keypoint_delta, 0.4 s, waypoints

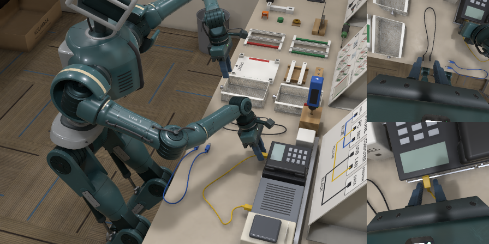R 266 1257 1382, 40 91 -13, -31 0 -95, 27. L 151 1059 1596, 24 97 -8, -31 0 -95, 30. Base. Camera 1293, 0 63 78, 100 0 0

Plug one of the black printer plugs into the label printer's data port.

R486472504501499501500500501 L494516488519500519478502523 B500500500
